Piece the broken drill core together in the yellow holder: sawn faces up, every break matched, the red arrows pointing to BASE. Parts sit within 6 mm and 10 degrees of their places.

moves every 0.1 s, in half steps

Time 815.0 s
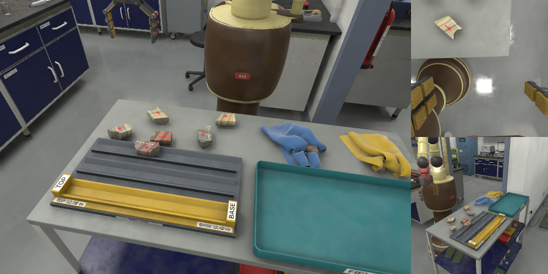C542 R443584465500600500401500515132e505438501

R503496503
B503498500
B512492500
B521485500
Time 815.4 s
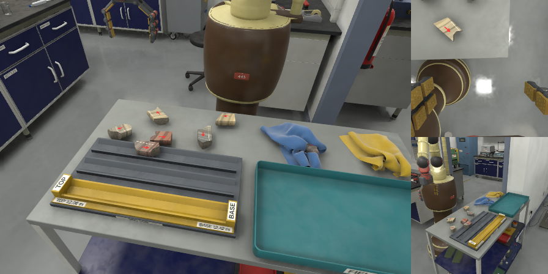C542 R441584463500600500401500515132e503438499

B524482500
B521484500
B513491500
hold
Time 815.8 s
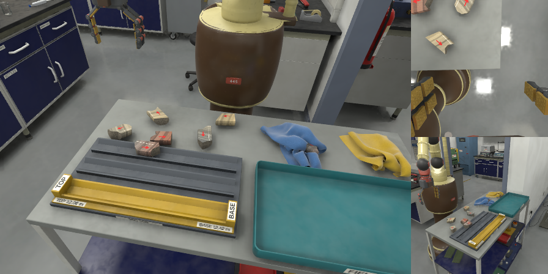C542 R433585455501600501401501515132e496438492

hold
R506494505
hold
hold
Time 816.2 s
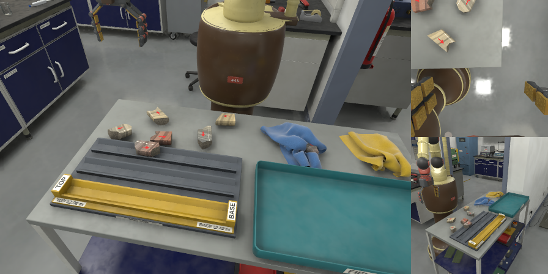C542 R435584457500600500401500515132e496438492

hold
hold
hold
R520502498500508500460
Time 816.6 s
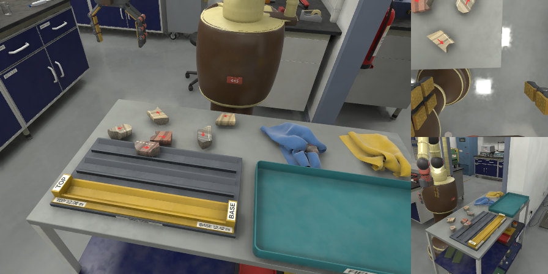C542 R434584456500600500401500516132e496438492

R536512491500516500460
R561522483500526500460
R579528479500534500500
R596536478500540500500
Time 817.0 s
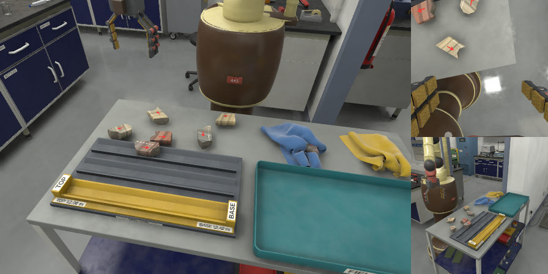C542 R447590452500600501407499536122e499438490

R604540477498544499460
R606542475498544499460
R604542474498544499460
R604538474498544499463
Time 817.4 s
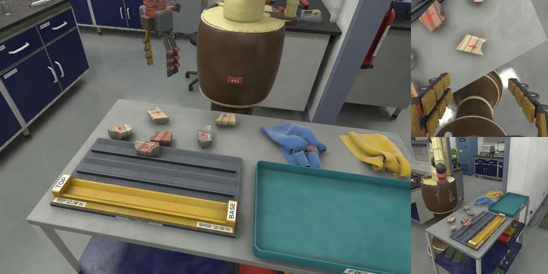C542 R466598447500600501421499561091e505439484

R607536477498546499500
R607536477498546499500
R606538475496544499500
R601538474497544497500
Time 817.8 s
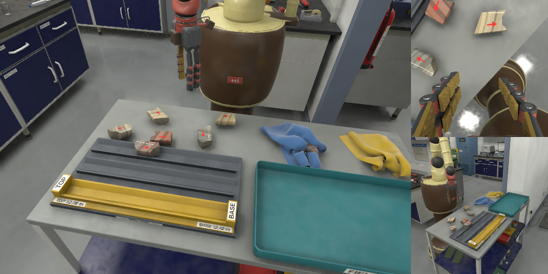C542 R491608441499600501449499586063e512442476

R600538473498546499500
R600540476498546499500
R600540476497544497500
R594538476497542497500
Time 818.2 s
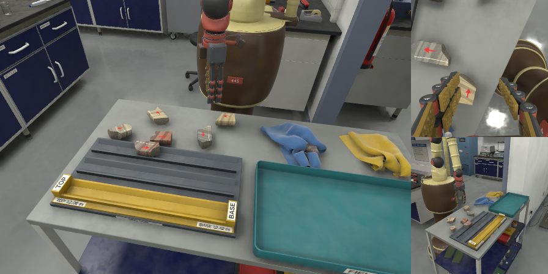C542 R511617435499600501480499598063e521447466

R584532476497538497500
R564524482500528497500
R541514487500520497500
R519506495
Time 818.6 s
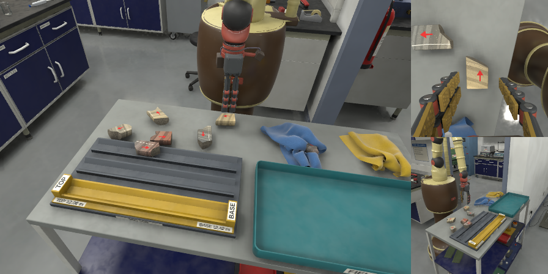C542 R523622432499600501499499600063e528451458

hold
hold
R499496502498500499500
hold
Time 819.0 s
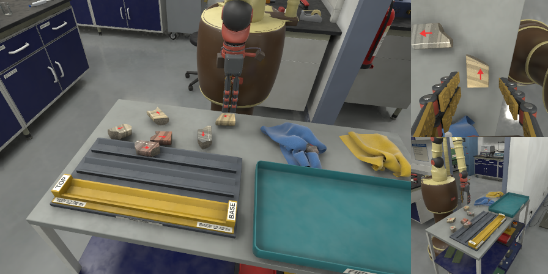C542 R524622432500600500499500600063e528451458

R500506500
R500524500500502500500
R498542499500504500500
R498552499
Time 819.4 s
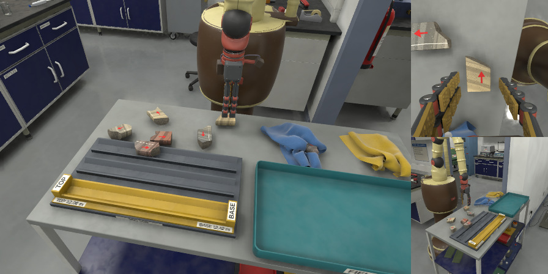C542 R524628431500600501501499600063e528456454

R498552499
R500544500
R500528503497502500460
R499512502497502500460
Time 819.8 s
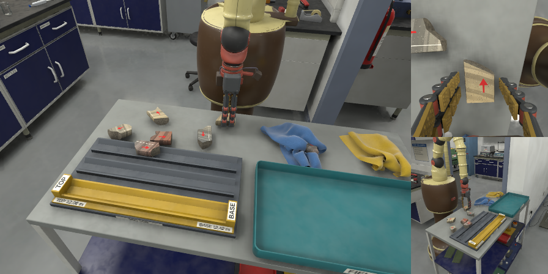C542 R524637431500600500501500600063e526464447

R499502502500500500460
hold
R499498502500500500460
R499498502498500499460
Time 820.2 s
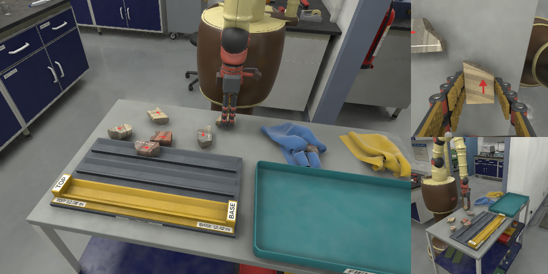C542 R524637431500600500501500600047e526465446

R499498502498500499460
R499498502500500500490
R499498502500500500490
R499498502500500500490
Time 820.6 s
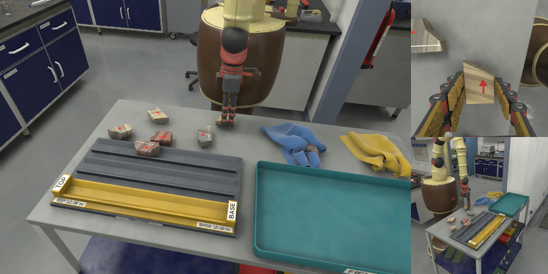C542 R524637431500600500501500600047e526465446

hold
hold
R499478502
R500456500
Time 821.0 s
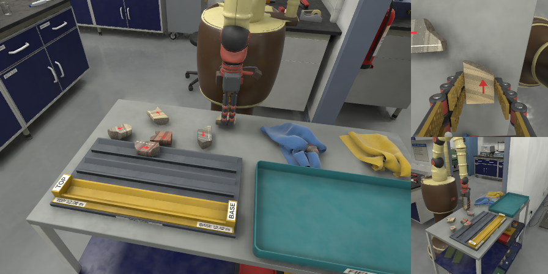C542 R523635430500600500501500600047e526464447

R498430499500498500500
R494418498500492500500
R470424480500474500500
R445442460501452498500
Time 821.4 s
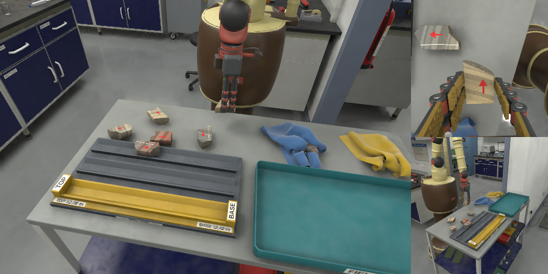C542 R520620428500600499488501599046e527452458

R422468441503436500500
R412488431502430501500
R409500431499426502500
R410502434499424502500
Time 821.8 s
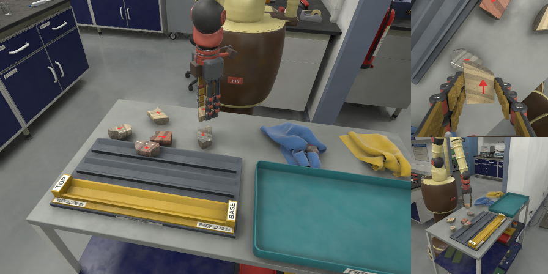C542 R505618415501600501446500584047e518453456

R410500437499424502500
R411498435499424502500
R409496431497426503500
R411498429499426502500
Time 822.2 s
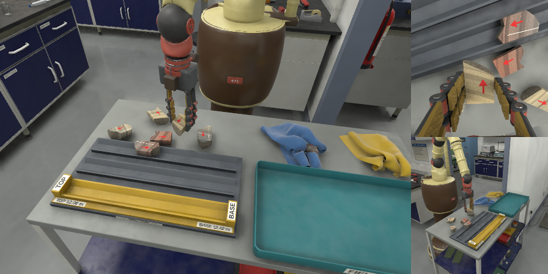C542 R485619401501600501410500544047e508460450

R412500431499424502500
R412502433499424502500
R415500433496424502500
R418498433496424502500
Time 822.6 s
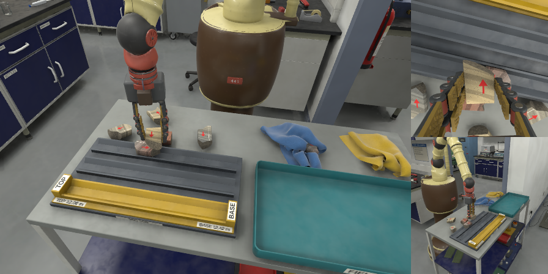C542 R465620384501600501401501483047e499469444

R418496433499424502500
R415496433499426502500
R415496430499426502500
R415498430496426502500
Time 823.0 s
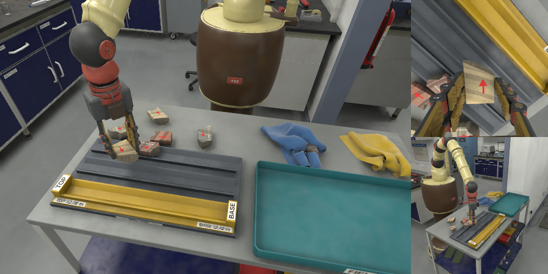C542 R446620370501600501425502434047e490480438

R416500432496424502500
R418502433497426500500
R426502442499434502500
R436500452497444503500
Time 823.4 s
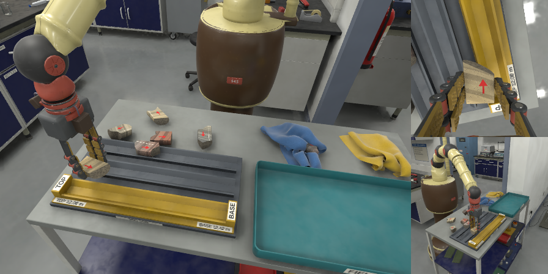C542 R429621356501600501466502406047e481497432

R455496466497460503500
R474492478496474502500
R489492491499486502500
R498494499
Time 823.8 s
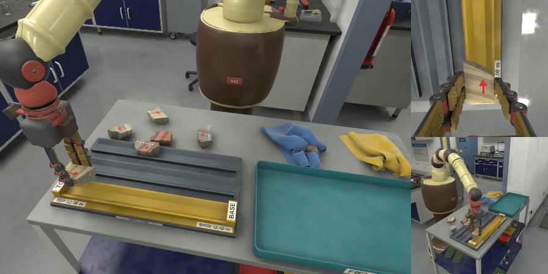C542 R423621352500600500483500401047e478505430

hold
hold
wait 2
R503492503
R505490504
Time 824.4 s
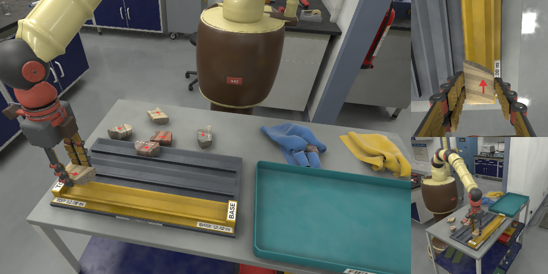C542 R423621352500600501483501401047e478506430

hold
hold
hold
R493512502
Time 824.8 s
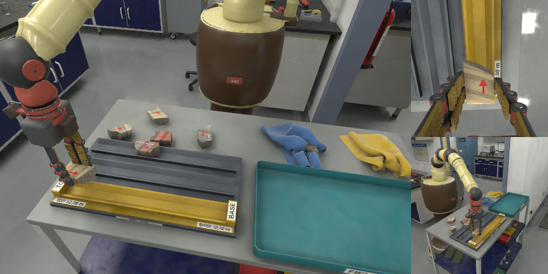C542 R424621352500600501483501401047e479505430

R486528501
R487542503498502499500
R493540499
R497534503499500502500
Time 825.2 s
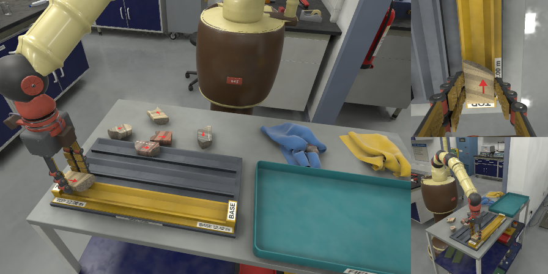C542 R421629352501600500482500402047e476514429

R499522504
R500506503
hold
hold
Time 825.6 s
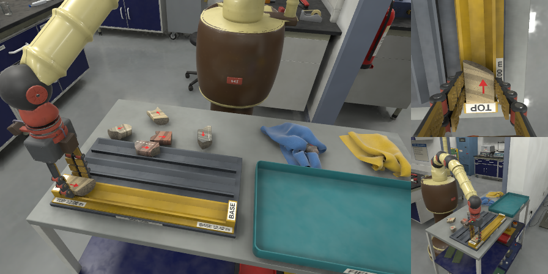C542 R420633352500600500483500402047e476516429

R503496503500500500516
hold
hold
hold
hold
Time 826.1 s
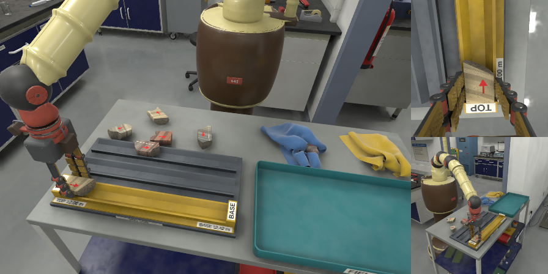C542 R420633352500600500483500402047e476517429

hold
hold
hold
R503492503
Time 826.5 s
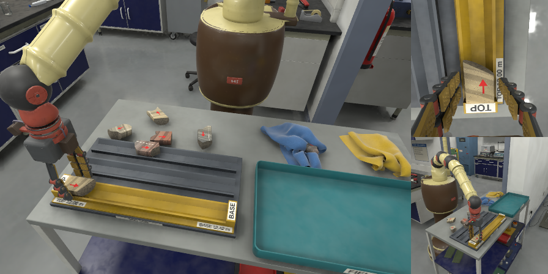C542 R420633352500600500483500402063e476517429

R503474503
R505452504
R510432519500506500500
R521428541500510500500
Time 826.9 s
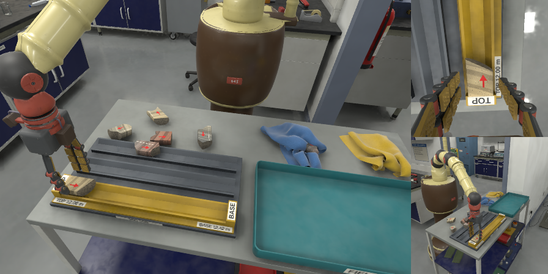C542 R421625353500600500481500402063e477509430

R535444568500516500500
R549470589500522500500
R553492603501526498500
R550502606501528498500
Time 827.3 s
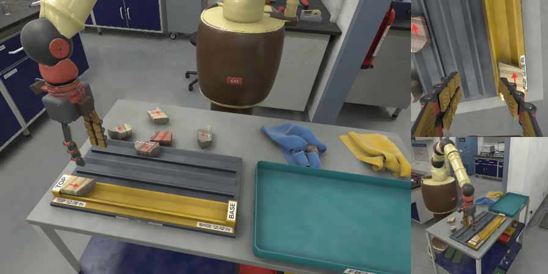C542 R429618370500600499467499406063e481487439

R549506607501528498500
R551504609503528500500
R552500610503528500500
R555498610501526498500
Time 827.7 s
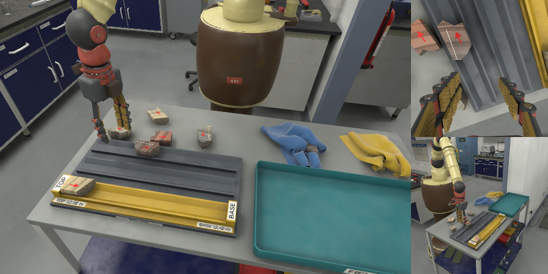C542 R440620392499600499448499414063e485473449

R556498605501526498500
R556500602503526500500
R554502604503528500500
R552504604501528498500
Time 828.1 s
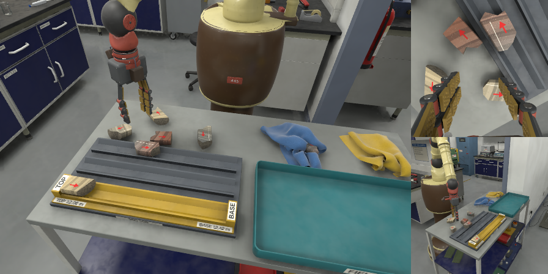C542 R451620414499600499433499426063e489463458

R549504602501526498500
R545506594501522498500
R534504572501518498500
R523502547503512500500
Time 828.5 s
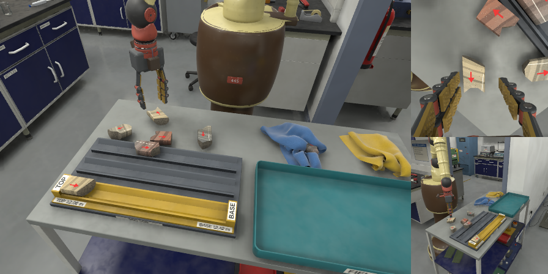C542 R460622433500600499421499439063e491458467

R512500523503506500500
hold
hold
hold
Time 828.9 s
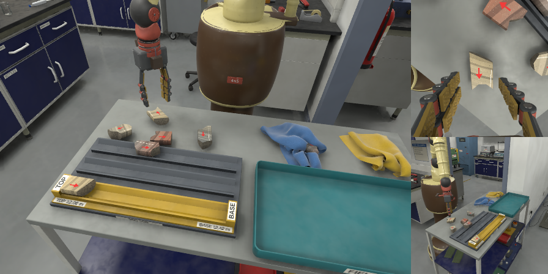C542 R461623435500600500419500441063e492458467

hold
R500510500
R500528497500498500500
R501544498
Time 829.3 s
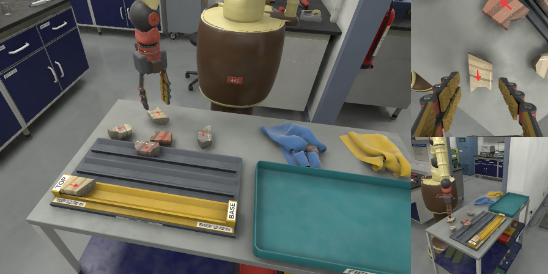C542 R461627435500600500420500440063e490460466

R501548498500498500500
R503544500
R502534501499500502460
R503520503499500502460
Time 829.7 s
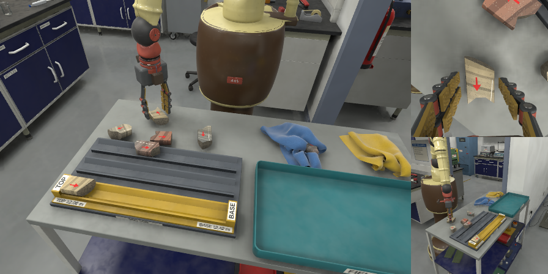C542 R461635435500600501420501440063e486468461

R502508501499500502460
hold
R502498501500500500460
R502496501500500500460
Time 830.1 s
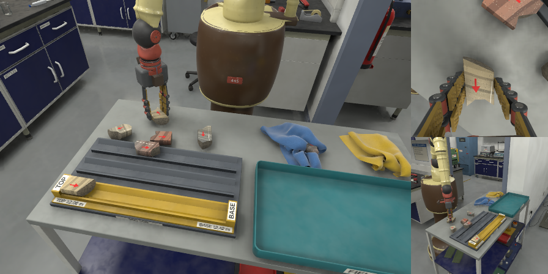C542 R461637435500600500420500440047e486469461

R503496503500500500490
R503496503500500500490
R503496503500500500490
hold
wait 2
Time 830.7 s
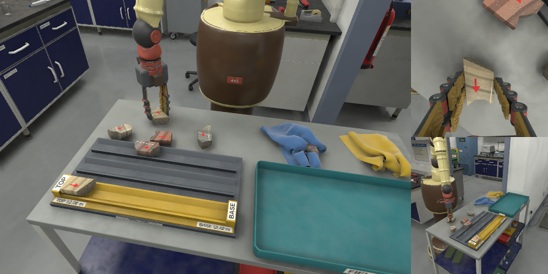C542 R461637435500600500420500440047e486469461

hold
hold
R502476501
R500454500
R500430497500502500500
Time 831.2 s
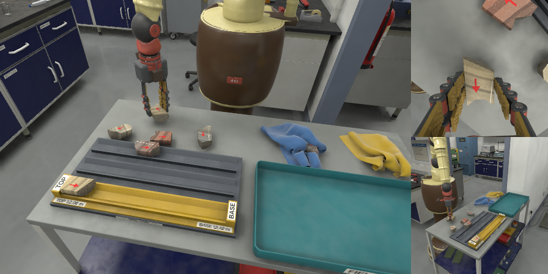C542 R461631435500600500420500440047e487466462

R500418490500508500500
R496424463500528500500
R489444434500552500500
R481472407501570498500
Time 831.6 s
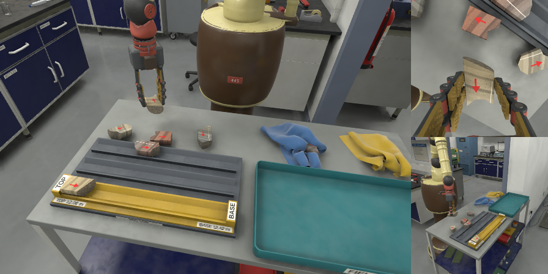C542 R460618428499600500410499457047e493457465

R477492393498580499500
R479500393498584499500
R484500396497586500500
R484498396499586502500
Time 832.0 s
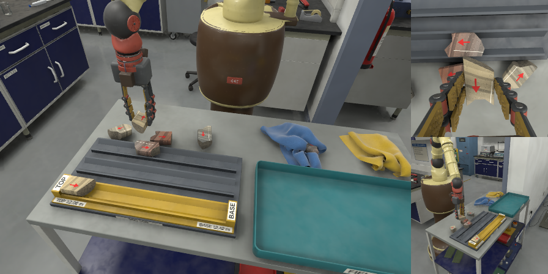C542 R454619402501600501403500523047e492464454

R482498395499584502500
R482496395497584500500
R483498398496586502500
R484498396497586503500
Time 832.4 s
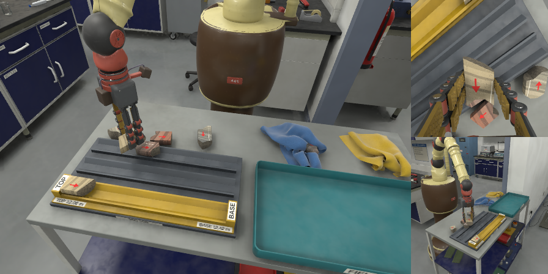C542 R451619382501600501429500570047e491474444

R485500395499586502500
R484498396497584500500
R483496401497580500500
R486496413496570502500
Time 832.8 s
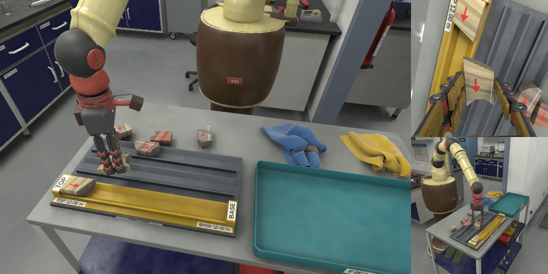C542 R446620358501600501488499599047e490487433

R489498429497560503500
R492500452499544502500
R494498469497528500500
R497496487497514500500
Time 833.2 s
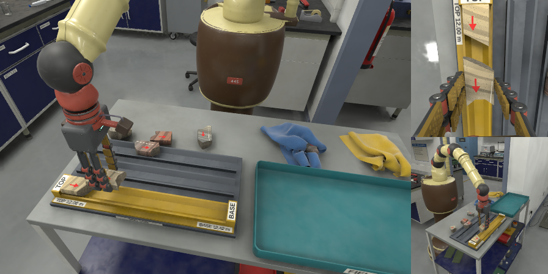C542 R444621348500600500517500599047e489497428

R501494498
hold
hold
R486502504
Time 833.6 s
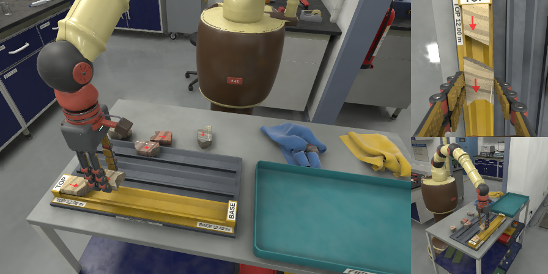C542 R444620348500600500517500598047e489497428

R471512507
R462524508
R467530509
R482534506
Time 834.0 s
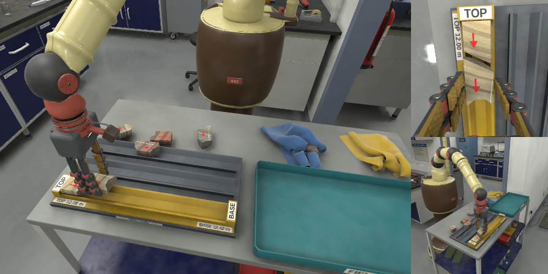C542 R437626349501600500517500599047e485503427

R497536503
R502528501
R497514503
R496502505
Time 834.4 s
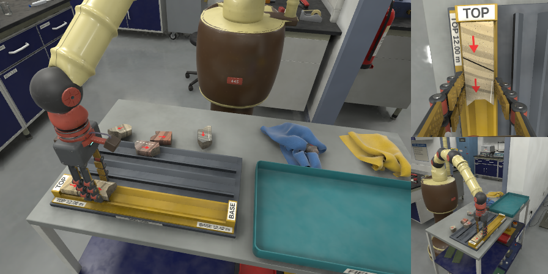C542 R436632349500600500517500599047e484508427

R499500504
hold
hold
R503496503
hold
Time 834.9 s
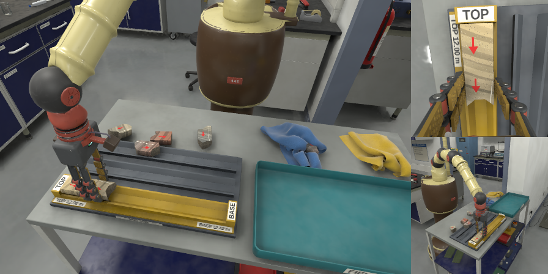C542 R436632349500600500517500599047e483509427

hold
hold
R503494503
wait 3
R503496503500500500516
hold
hold
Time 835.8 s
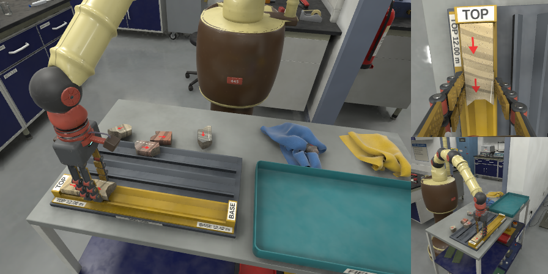C542 R436632349500600500517500599047e483508427

hold
hold
hold
hold
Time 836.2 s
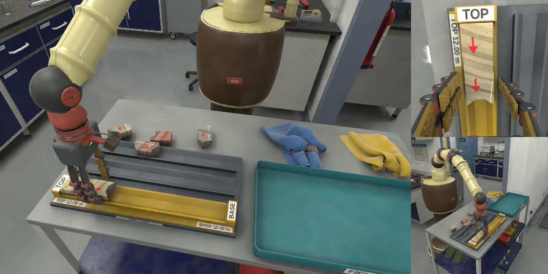C542 R436632349500600500517500599063e483508427

hold
R503490503500500500493
R503476503
R503458505499498502500
R502438520499492502500
